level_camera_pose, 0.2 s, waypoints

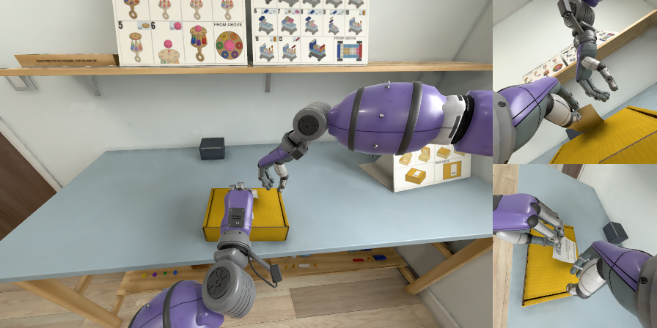R 82 339 357, 17 98 -12, -81 21 55, 21, tips 15 29 124, 21 64 125, 4 65 125, -13 66 121. L -3 344 320, 4 55 83, -2 83 -55, 0, tips 16 -44 123, 22 -54 125, 4 -56 125, -13 -53 120. Base. Head 0 36. Camera 477, 0 58 81, 100 0 0
R521585339517598488419521555021t500500500i500500500m500500500r500500500 L499586330504555583498583445000t500500500i500500500m500500500r500500500 B500500500 E500500

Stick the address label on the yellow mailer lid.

R511587339517598489419520555020 L499593326503564577498577436000t502490496i499509496m500504498 B501500500 E499500
